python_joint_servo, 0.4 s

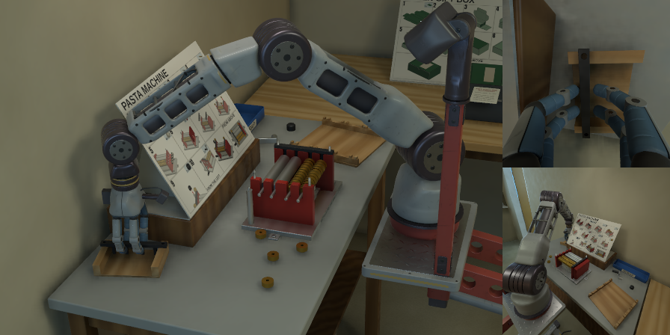R joints -32 46 75 -2 59 -71, 892 353 37, 2 -2 -100, -24 97 -3, 20, tips 18 -18 146, 18 18 146, -18 18 146, -18 -19 146. Torso joints 302. Base. Camera 100 1615 976, 33 -82 -46, -94 -35 -5
arm.servo_j([-0.558, 0.807, 1.302, -0.036, 1.030, -1.239])
arm.gripper.move(0.020)
arm.move_thumb(0.018, -0.018, 0.146)
arm.move_index(0.018, 0.018, 0.146)
arm.move_middle(-0.018, 0.018, 0.146)
arm.move_ring(-0.018, -0.019, 0.146)
torso.move(0.302)
base.move(0.000, 0.000, 0.000)

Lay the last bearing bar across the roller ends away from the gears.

arm.servo_j([-0.559, 0.807, 1.306, -0.037, 1.025, -1.238])
arm.gripper.move(0.014)
arm.move_thumb(0.018, -0.014, 0.146)
arm.move_index(0.018, 0.014, 0.146)
arm.move_middle(-0.018, 0.014, 0.146)
arm.move_ring(-0.018, -0.015, 0.146)
